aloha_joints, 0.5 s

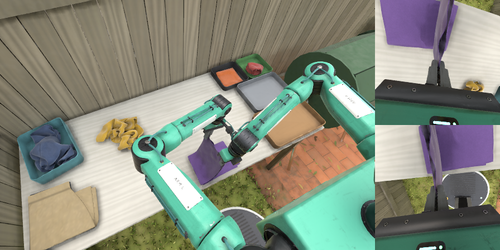R joints 85 17 -110 118 66 -61 108, 408 45 208, 7 24 -97, 0 -97 -24, 3. L joints 79 16 -98 89 80 -93 -105, 558 44 208, -7 24 -97, -1 97 24, 3. Torso joints 803. Base. Camera 181 355 1067, 47 -25 -85, -44 -90 2
[1.379, 0.276, -1.707, 1.547, 1.389, -1.629, -1.826, 0.03, 1.482, 0.303, -1.922, 2.067, 1.155, -1.072, 1.884, 0.03, 0.803, 0.000, 0.000, 0.000]

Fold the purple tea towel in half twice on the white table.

[1.438, 0.447, -1.563, 1.705, 1.495, -1.610, -1.876, 0.02, 1.643, 0.151, -1.816, 2.007, 1.445, -1.298, 1.877, 0.02, 0.808, 0.000, 0.000, 0.000]
